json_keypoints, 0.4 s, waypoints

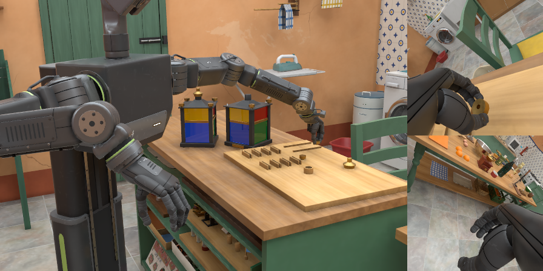R 416 -342 226, 0 0 -100, 94 34 0, 40, tips 13 13 104, 18 66 105, 3 66 106, -10 66 102, -23 68 92. L 359 759 72, 0 0 -100, -16 -99 0, 17, tips 13 -25 104, 20 -55 105, 6 -53 105, -8 -35 47, -18 -35 43. Base. Camera 848 -928 572, -49 83 -26, 87 50 -3
{"right": {"points": [416.6, -341.9, 346.5, 388.2, -352.5, 226.5, 444.7, -331.8, 226.4], "thumb": [12.6, 13.0, 104.2], "index": [17.6, 65.7, 105.4], "middle": [3.4, 66.0, 105.8], "ring": [-10.4, 66.1, 102.3], "little": [-23.2, 67.8, 91.9]}, "left": {"points": [359.2, 759.3, 191.5, 356.3, 741.0, 71.5, 362.1, 777.3, 71.5], "thumb": [13.1, -24.7, 104.1], "index": [20.2, -54.8, 105.2], "middle": [5.6, -53.2, 104.7], "ring": [-8.2, -35.2, 47.4], "little": [-18.4, -35.2, 42.9]}, "base": [0.0, 0.0, 0.000]}

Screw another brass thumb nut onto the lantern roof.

{"right": {"points": [416.3, -342.0, 346.5, 388.0, -352.6, 226.5, 444.7, -331.9, 226.5], "thumb": [12.7, 13.0, 104.1], "index": [17.6, 65.9, 105.3], "middle": [3.4, 65.9, 105.8], "ring": [-10.5, 66.8, 102.2], "little": [-23.0, 67.5, 91.9]}, "left": {"points": [304.4, 788.9, 247.1, 303.0, 778.0, 127.1, 305.2, 799.4, 127.1], "thumb": [14.1, -38.6, 100.1], "index": [19.0, -46.8, 103.1], "middle": [4.6, -47.2, 102.7], "ring": [-8.2, -35.8, 46.7], "little": [-17.9, -34.5, 43.4]}, "base": [-0.1, 0.0, 0.000]}
